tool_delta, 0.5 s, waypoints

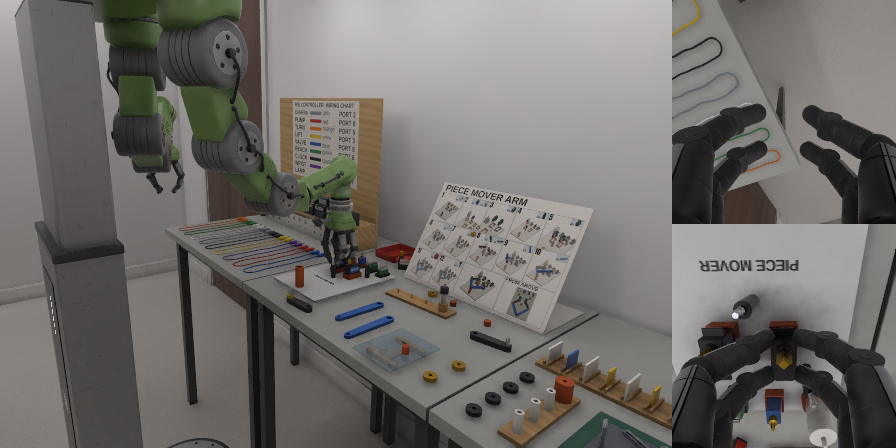R 17 434 1260, 0 100 0, -62 0 78, 14, tips 18 -14 146, 18 15 146, -18 15 146, -18 -15 146. L -561 285 1521, 0 100 0, -98 0 -21, 30, tips 18 23 147, 18 -23 147, -18 -23 146, -18 23 147. Base. Camera 480, 0 25 97, 100 -2 0

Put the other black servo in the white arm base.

R500500503500500500507t500497500i500504500m500504500r500496500 L500500500500500500499t500500500i500500500m500500500r500500500 B500500500
